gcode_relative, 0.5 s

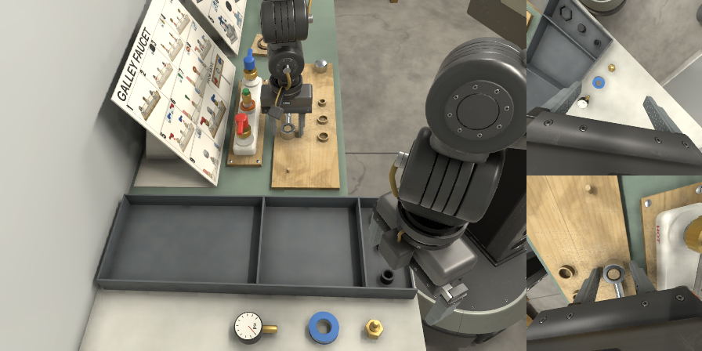R 527 -236 30, 0 0 -100, 88 -48 0, 52. L 602 250 239, 0 0 -100, 0 100 0, 110. Camera 838 406 761, -22 -58 -78, -90 42 -7

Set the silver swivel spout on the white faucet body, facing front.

T1 G91 G1 X-0.3 Y-0.1 Z-1.7 A0.0 B0.0 C0.0 S12.5
